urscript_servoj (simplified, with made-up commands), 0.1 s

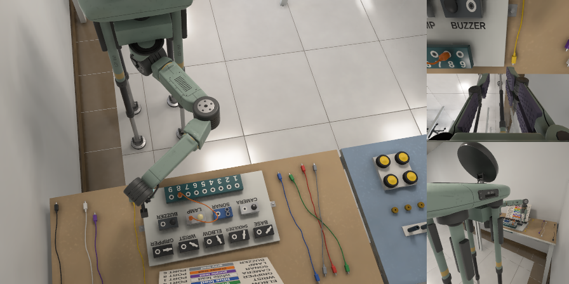R joints -31 100 88 86 68 101 -54, 717 -124 139, -26 0 -97, -4 -100 1, 30. Torso joints 611. Base. Camera 1141 -40 1533, -37 15 -92, 24 97 6
servoj([-0.5397, 1.7443, 1.5345, 1.4996, 1.1818, 1.7643, -0.9503])
rq_move(191)
set_torso([0.611])
set_base([0.000, 0.000, 0.0000])

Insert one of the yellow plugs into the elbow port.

servoj([-0.3580, 1.7308, 1.7017, 1.2433, 0.9978, 1.8363, -0.8655])
set_base([0.000, 0.000, -0.0001])
